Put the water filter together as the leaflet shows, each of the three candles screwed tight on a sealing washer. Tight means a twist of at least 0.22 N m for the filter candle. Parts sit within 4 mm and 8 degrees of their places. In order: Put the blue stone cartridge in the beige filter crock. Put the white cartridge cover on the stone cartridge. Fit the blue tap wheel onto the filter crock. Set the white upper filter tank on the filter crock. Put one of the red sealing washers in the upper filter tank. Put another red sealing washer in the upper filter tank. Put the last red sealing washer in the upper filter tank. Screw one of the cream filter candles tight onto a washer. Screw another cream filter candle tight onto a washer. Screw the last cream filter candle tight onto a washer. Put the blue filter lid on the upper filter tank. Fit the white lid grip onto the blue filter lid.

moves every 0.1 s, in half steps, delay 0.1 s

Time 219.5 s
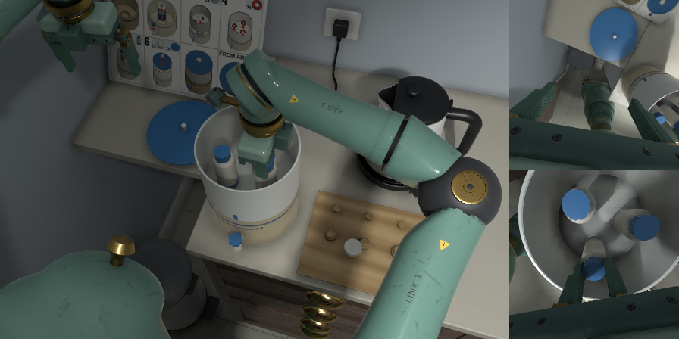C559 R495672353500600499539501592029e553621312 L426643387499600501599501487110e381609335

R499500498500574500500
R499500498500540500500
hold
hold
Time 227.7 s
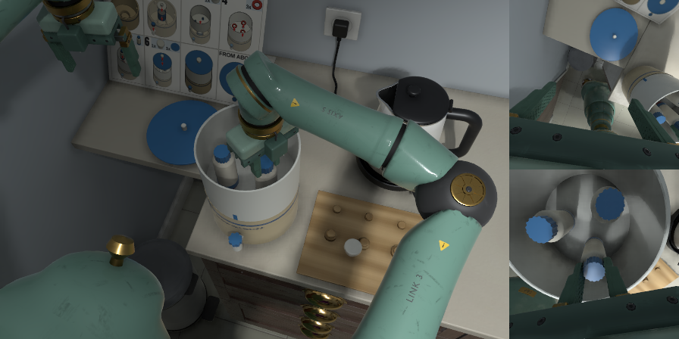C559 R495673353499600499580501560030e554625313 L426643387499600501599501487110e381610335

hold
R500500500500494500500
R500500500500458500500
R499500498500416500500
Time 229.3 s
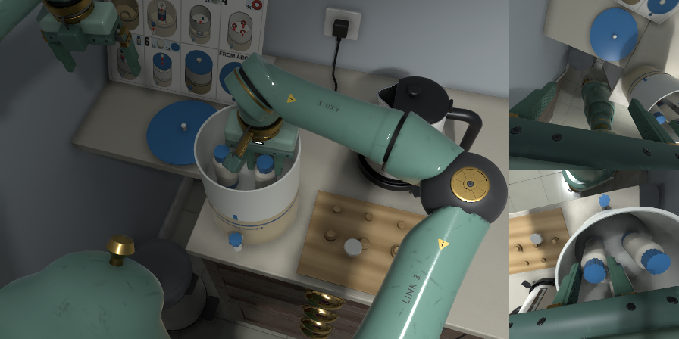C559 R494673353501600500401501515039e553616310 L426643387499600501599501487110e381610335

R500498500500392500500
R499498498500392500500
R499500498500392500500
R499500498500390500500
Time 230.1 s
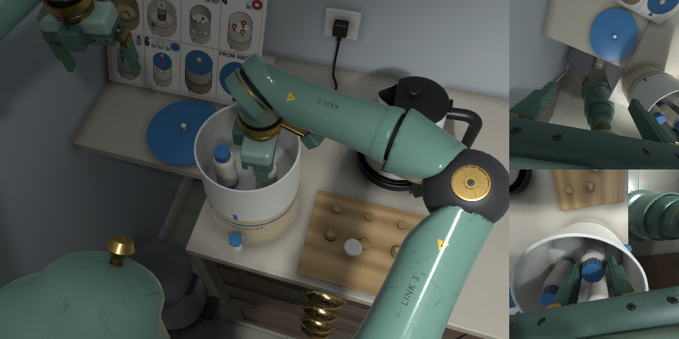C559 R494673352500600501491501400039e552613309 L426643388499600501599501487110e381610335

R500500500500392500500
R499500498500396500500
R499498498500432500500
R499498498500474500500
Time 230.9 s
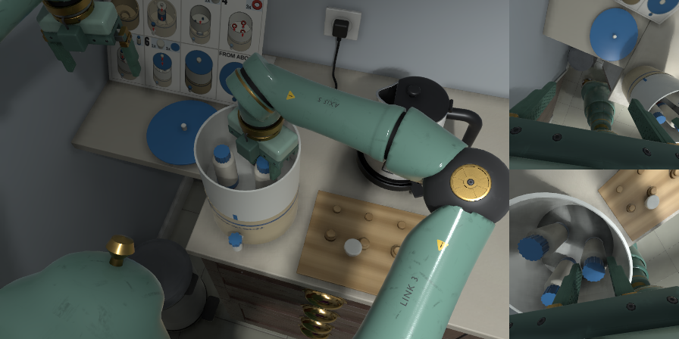C559 R494673352499600501573501432039e552611309 L426643387499600501599501487110e381610335

hold
hold
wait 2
R500500500500510500500
R500500500500530500500
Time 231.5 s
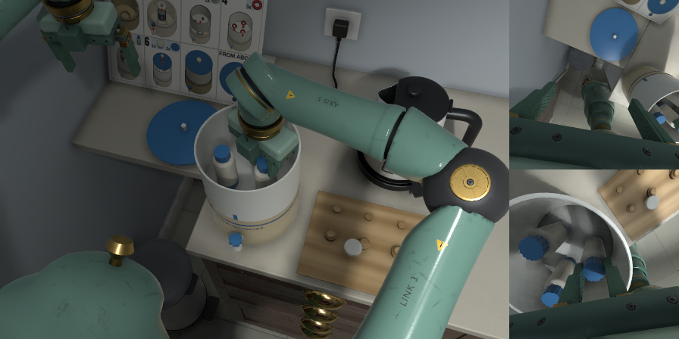C559 R494673352499600501574501432029e552611309 L426643387499600501599501487110e381610335

R502502499500544500500
R502502499500548500500
R501502497500548500500
R501502497500548500500
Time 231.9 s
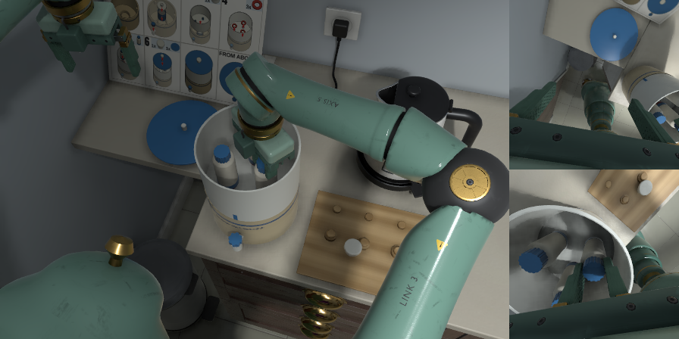C559 R494673353500600501552501415029e552612309 L426643387499600501599501487110e381610335

R501500497500550500500
R501502497500550500500
R501502497500548500500
R501502497500548500500
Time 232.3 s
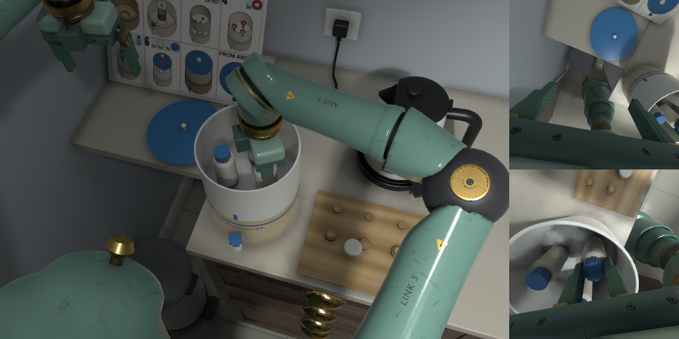C559 R494673353500600501518501402029e552612309 L426643388499600501599501487110e381610335

R501502497500550500500
R501500497500550500500
R501502497500548500500
R501502497500548500500
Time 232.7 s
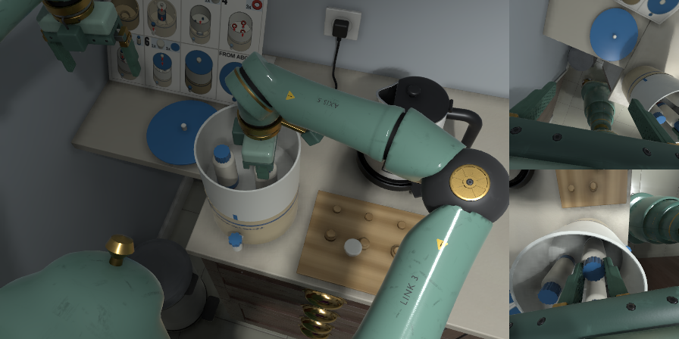C559 R494673353500600501482501402029e552613309 L426643388499600501599501487110e381610335

R501500497500548500500
R501500497500548500500
R501502497500548500500
R501502497500548500500
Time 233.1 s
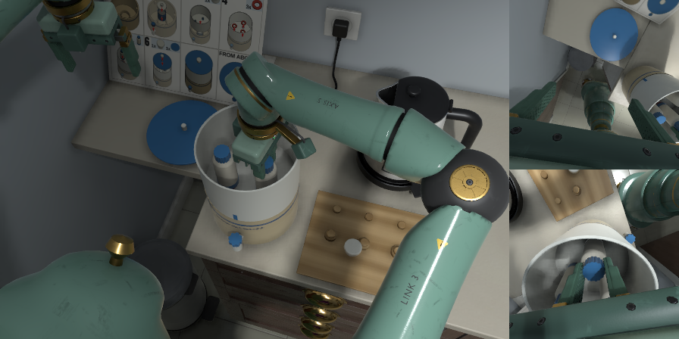C559 R494673353501600501448501414029e552614310 L426643388499600501599501487110e381610335

R501500497500550500500
R500502496500550500500
R500502496500548500500
R500500496500548500500
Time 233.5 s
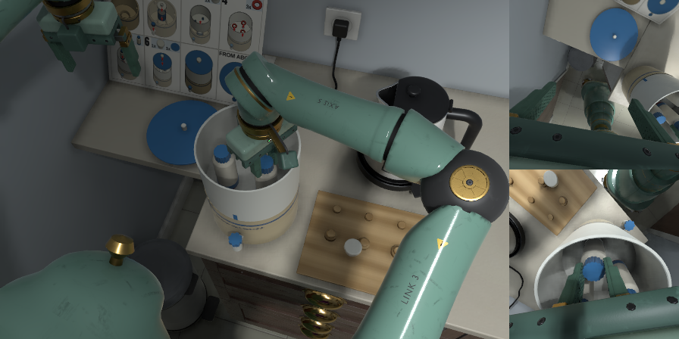C559 R494673353501600500421501439029e552614310 L426643388499600501599501487110e381610335

R500500496500548500500
R500502496500548500500
R500500496500548500500
R500500496500548500500
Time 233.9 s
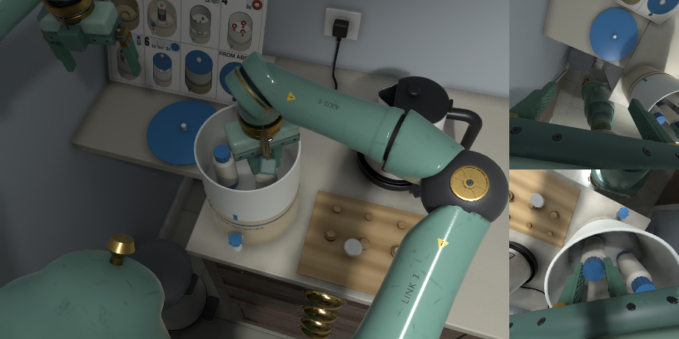C559 R494673353501600500404501471029e552615310 L426643388499600501599501487110e381610335

R500502496500548500500
R500502496500548500500
R500500496500548500500
R500500496500548500500
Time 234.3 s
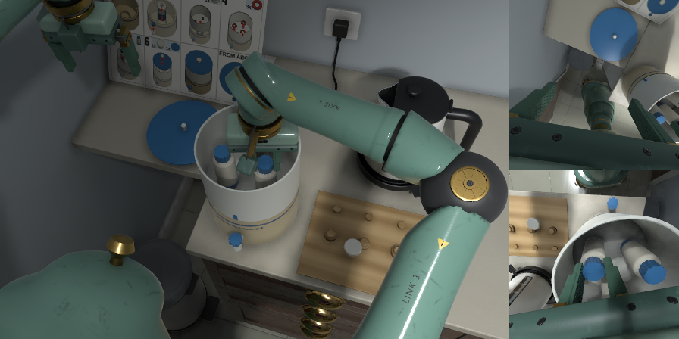C559 R494673353501600500400501506029e553616310 L426643388499600501599501487110e381609335

R500502496500542500500
R500502496500530500500
R500500496500520500500
R499498498500494500500
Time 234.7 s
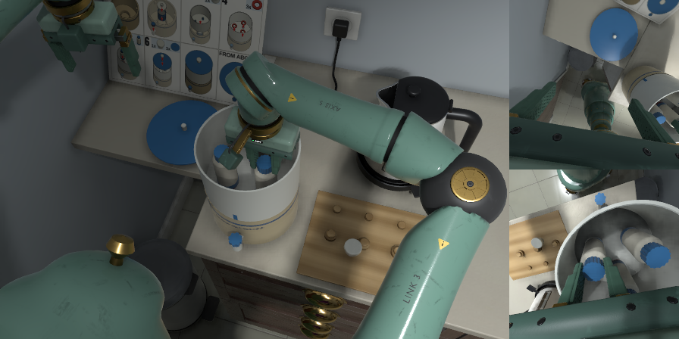C559 R494673353501600500407501535029e553617311 L426643388499600501599501487110e381609335

hold
hold
hold
hold
R501500497500500500500
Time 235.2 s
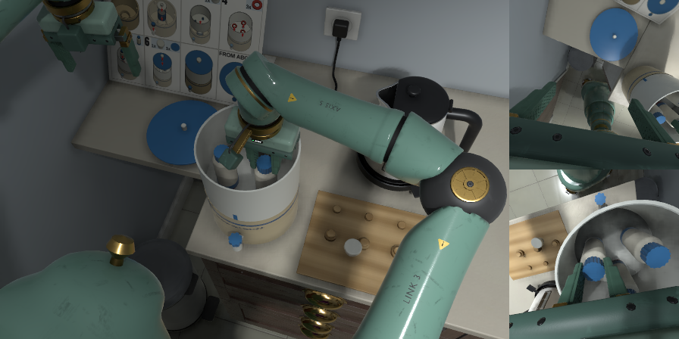C559 R494673353501600500406501533029e553617311 L426643388499600501599501487110e381610335

R501500497500504500500
R499502498500508500500
R499504498500510500500
R499504498500510500500
R499504498500510500500
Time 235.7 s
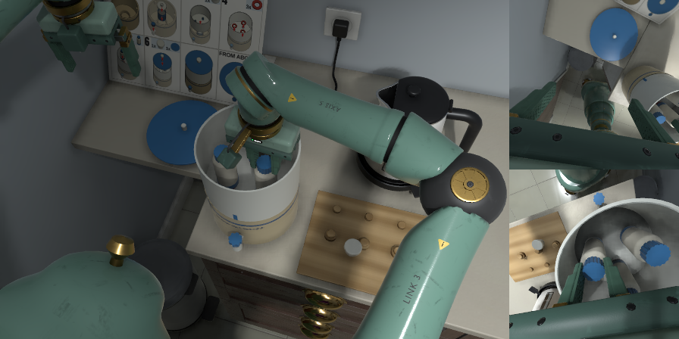C559 R494673353501600500407501537029e553617311 L426643387499600501599502487110e381609335

R499504498500510500500
R499502498500510500500
R499502498500510500500
R499504498500510500500
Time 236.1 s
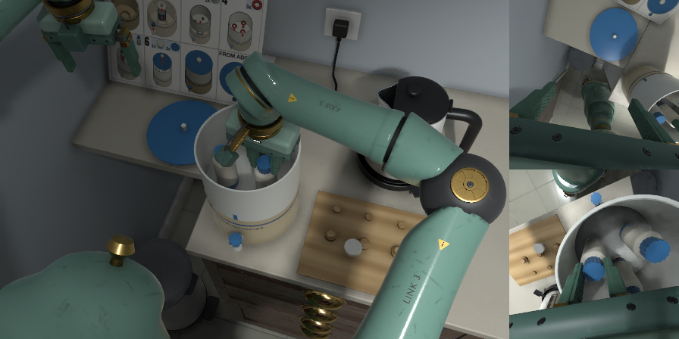C559 R494673353501600499410501543029e553617311 L426643387499600501599502487110e381610335

R499504498500512500500
R499504498500512500500
R499502498500512500500
R499502498500510500500
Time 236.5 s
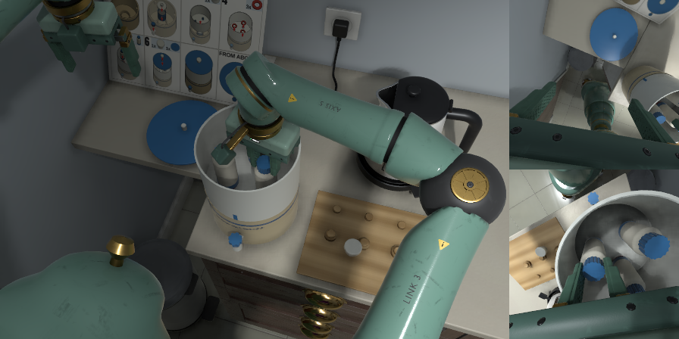C559 R494673353501600499413501550029e553618311 L426643387499600501599502487110e381610335

R499504498500510500500
R499504498500512500500
R499504498500512500500
R499504498500512500500
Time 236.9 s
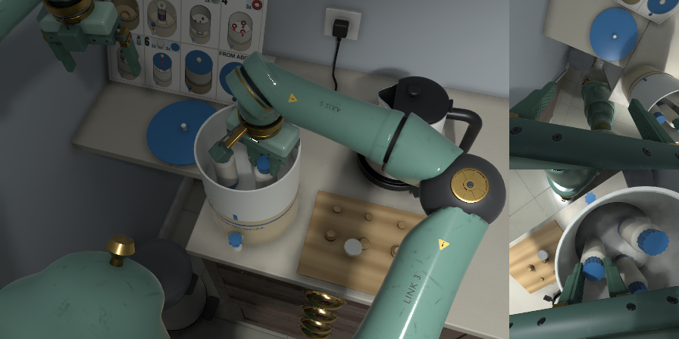C559 R494673353501600499417501555029e553618311 L426643387499600501599502487110e381609335

R499502498500510500500
R499504498500510500500
R499504498500510500500
hold
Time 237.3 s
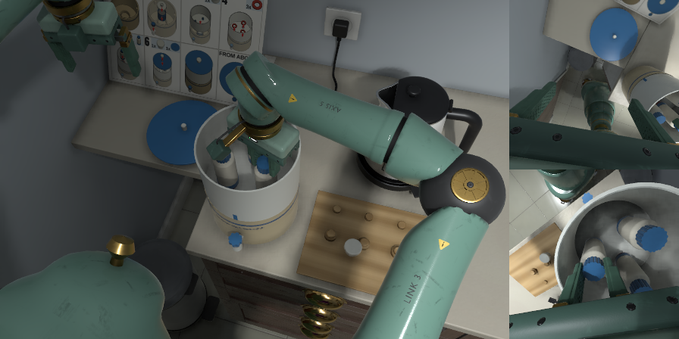C559 R494673353501600499420501560029e553618311 L426643387499600501599502487110e381610335

hold
hold
R499504498500506500500
R499504498500510500500
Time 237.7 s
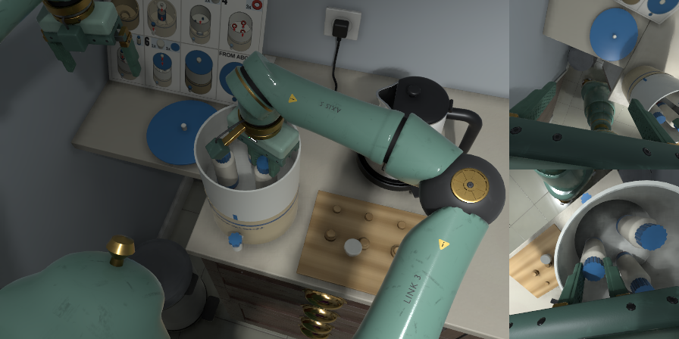C559 R494673353501600499422501563029e553618311 L426643387499600501599502487110e381610335

R499502498500512500500
R499504498500512500500
R499504498500512500500
R499504498500512500500
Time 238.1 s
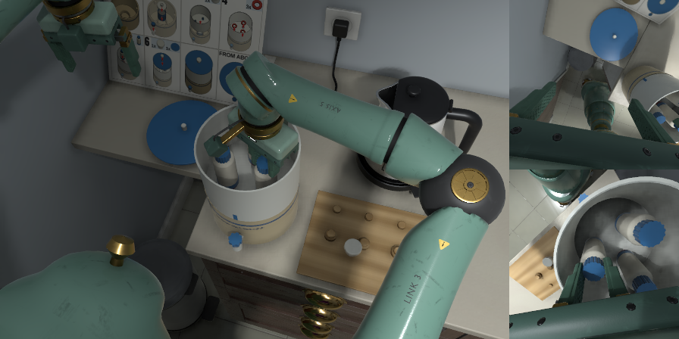C559 R494673353501600499426501568029e553618311 L426643387499600501599502487110e381610335

hold
hold
R499500498500500500500
hold
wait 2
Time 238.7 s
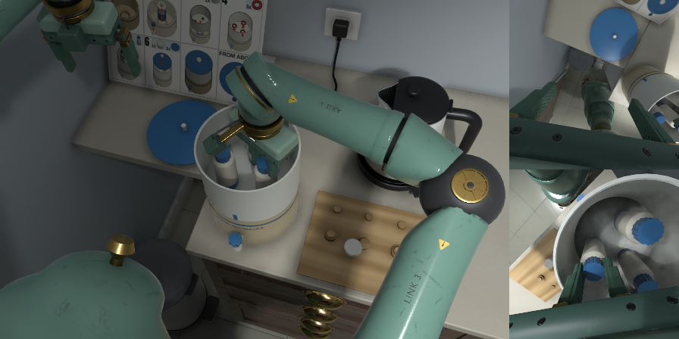C559 R494673353501600499429501570029e553619311 L426643387499600501599501487110e381610335

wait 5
R499498498500500500514
R499498498500500500512
hold
hold
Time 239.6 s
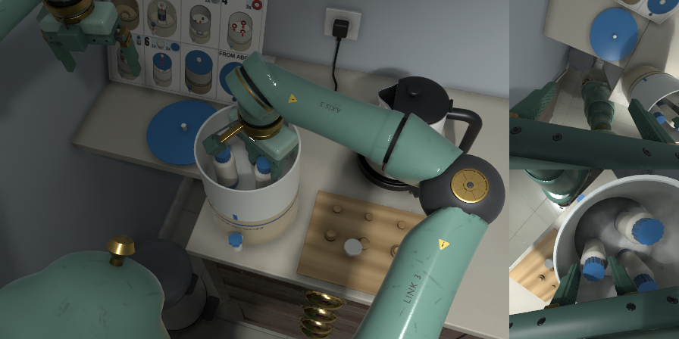C559 R494673353501600499429501570042e553618311 L426643387499600501599501487110e381610335

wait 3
R499492498500502500500
R499484498
R499470498500502500500
R498462501
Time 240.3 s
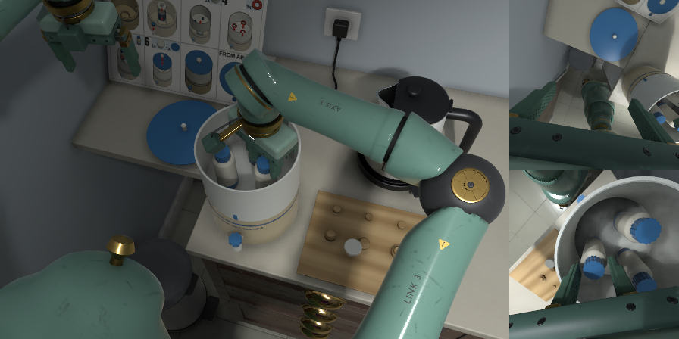C559 R494671353501600499429501571041e553618311 L426643388499600501599501487110e381609335

R495464513
R494474523
R492486533
R491494540
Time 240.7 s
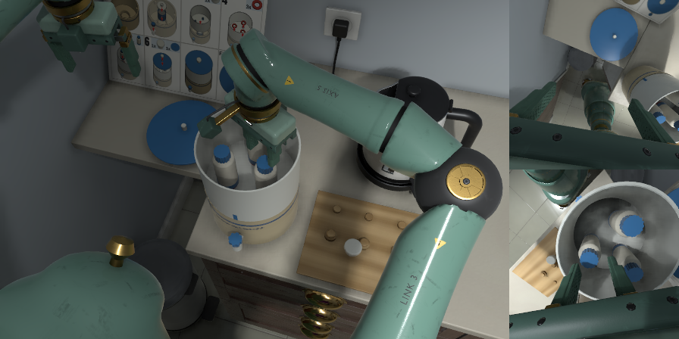C559 R494664356501600499430501571041e550614311 L426643387499600501599502487110e381609335

R492500542
R492500542
R492500542
R491500540
